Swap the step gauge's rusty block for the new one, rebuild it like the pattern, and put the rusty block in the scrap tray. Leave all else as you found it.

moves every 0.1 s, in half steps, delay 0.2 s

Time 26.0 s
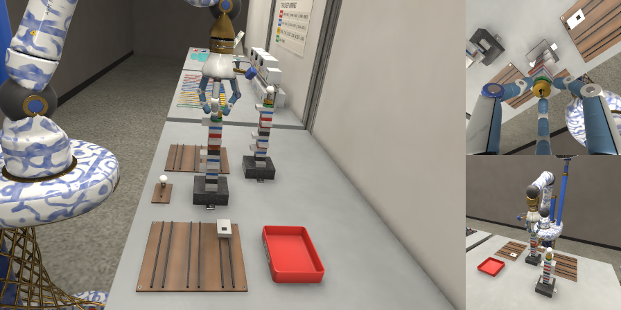C525 R494561442499600500410500456037t500473646i523513646m477513647e416478435

Rt500503500i497498499m503498499
Rt500508495i490494494m511493493
R499502498502498499500t500517489i479488485m522487484
R500500500502482499500t500523486i472484480m528483479
R500498500500466500500t500522488i474485482m526484481
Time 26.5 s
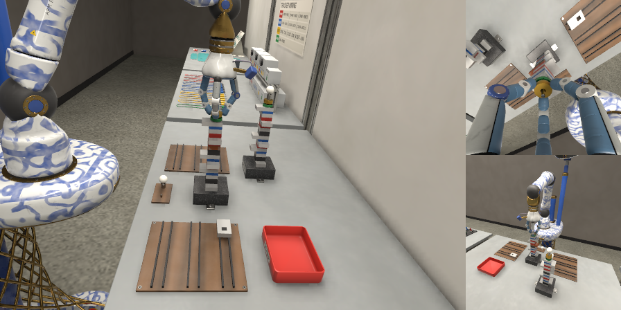C525 R495562443500600500410500456023t500479646i517510645m484510645e416478435

R500498500500458500500m526485482
R500496500500458500500i476483483
R500496500499458498500m527486482
R500498500499452498500
R500496500500430500500
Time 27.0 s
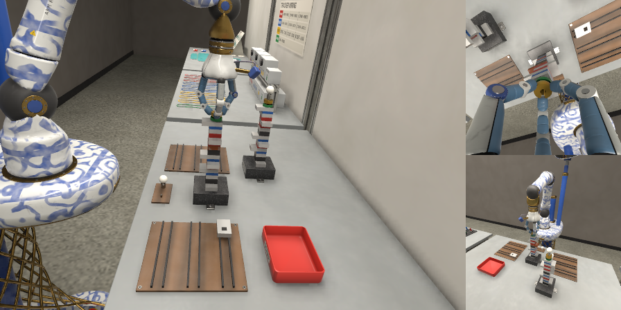C525 R495562443500600500431500428022t500480645i515511645m483508645e416478434

R500496500498406501500i476482482m527487482
R500498500498388501500
R500496500500382500500
R500496500500380500500
R500496500500378500500
